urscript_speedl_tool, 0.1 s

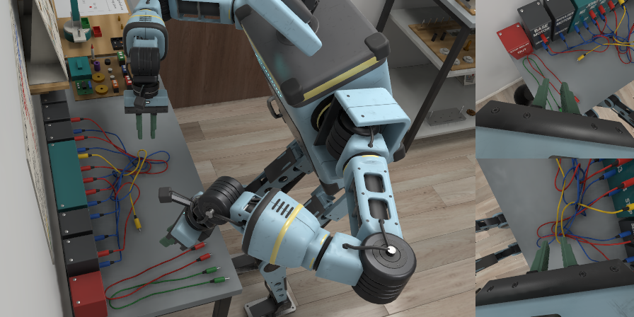R -123 995 1007, 4 97 -26, -98 0 -18, 23. L -29 935 641, -46 87 18, 38 1 93, 23. Base. Camera 1110, 9 72 69, 99 -13 0

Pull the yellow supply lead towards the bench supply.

speedl(in_tool([0.014, 0.015, -0.019, -0.08, 0.03, 0.36]), a=5) # right
rq_move(202) # right
speedl(in_tool([0.000, 0.000, 0.000, 0.00, 0.00, 0.00]), a=5) # left
rq_move(201) # left
set_base([0.000, 0.000, 0.00])
